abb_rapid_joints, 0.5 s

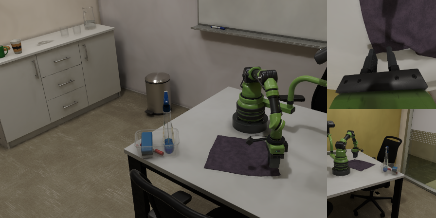R joints -44 66 71 -13 51 81, 287 278 52, -1 -1 -100, -77 -64 1, 26. Camera 1471 820 960, -64 -62 -46, -67 74 -6
MoveAbsJ [-44.0,65.7,71.0,-13.3,51.0,80.8], vmax, fine, tool0;
g_MoveTo 26.3;

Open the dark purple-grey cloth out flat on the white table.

MoveAbsJ [-43.9,73.1,66.6,-12.0,46.8,81.3], vmax, fine, tool0;
